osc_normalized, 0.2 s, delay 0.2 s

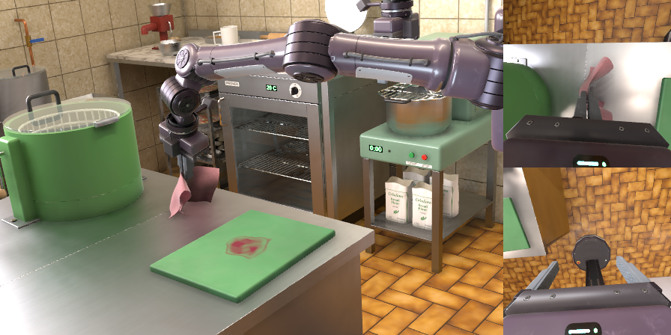R 375 30 1151, 0 0 -100, 0 -100 0, 110. L 710 376 970, 31 -21 -93, -95 0 -32, 2. Camera -352 1247 1443, 66 -67 -33, -73 -68 -9

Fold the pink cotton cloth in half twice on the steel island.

[-0.002, 0.001, 0.000, 0.000, 0.000, 0.000, -1.00, -0.160, -0.006, -0.097, 0.003, -0.039, -0.009, 0.91]
